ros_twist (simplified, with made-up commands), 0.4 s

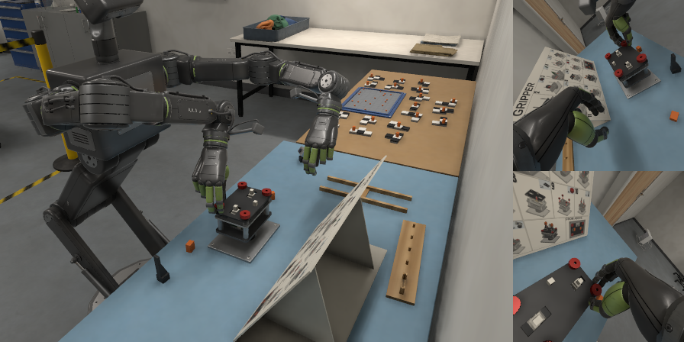R 454 -109 130, 0 0 -100, 34 -94 0, 28, tips 15 26 124, 24 68 126, 6 69 126, -10 41 57, -22 41 52. L 609 122 161, 1 0 -100, -10 99 0, 29, tips 15 -25 124, 23 -69 125, 7 -70 126, -10 -40 66, -22 -39 60. Base. Camera 930 -748 673, -43 75 -50, 87 49 -2

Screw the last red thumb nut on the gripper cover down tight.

right_twist: {linear: {x: 0.000, y: -0.001, z: 0.010}, angular: {x: 0.00, y: 0.00, z: 0.46}}
right_gripper: {position: 0.029}
right_thumb: {thumb_x: 0.000, thumb_y: -0.002, thumb_z: 0.000}
right_index: {index_x: 0.000, index_y: 0.000, index_z: 0.000}
right_middle: {middle_x: 0.000, middle_y: 0.000, middle_z: 0.000}
right_ring: {ring_x: 0.000, ring_y: 0.000, ring_z: 0.008}
right_little: {little_x: 0.000, little_y: -0.001, little_z: 0.009}
left_twist: {linear: {x: 0.000, y: 0.000, z: 0.000}, angular: {x: 0.00, y: 0.00, z: 0.00}}
left_gripper: {position: 0.029}
left_thumb: {thumb_x: 0.000, thumb_y: 0.000, thumb_z: 0.000}
left_index: {index_x: 0.000, index_y: 0.000, index_z: 0.000}
left_middle: {middle_x: 0.000, middle_y: 0.000, middle_z: 0.000}
left_ring: {ring_x: 0.000, ring_y: 0.000, ring_z: 0.000}
left_little: {little_x: 0.000, little_y: 0.000, little_z: 0.000}
cmd_vel: {linear: {x: 0.000, y: 0.000}, angular: {z: 0.000}}
